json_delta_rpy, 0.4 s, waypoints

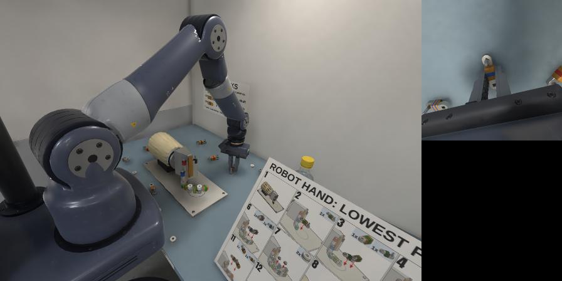R 578 74 15, 0 0 -100, -37 93 0, 15. Base. Camera 37 -369 500, 60 66 -46, 75 -66 3

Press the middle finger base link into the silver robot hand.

{"arm": {"position": {"x": -1.1, "y": -0.3, "z": 35.4}, "rotation": {"roll": 0.0, "pitch": 0.0, "yaw": -0.1}, "grip": 0.00}, "base": {"forward": 0.0, "left": 0.1, "turn_left": 0.0}}
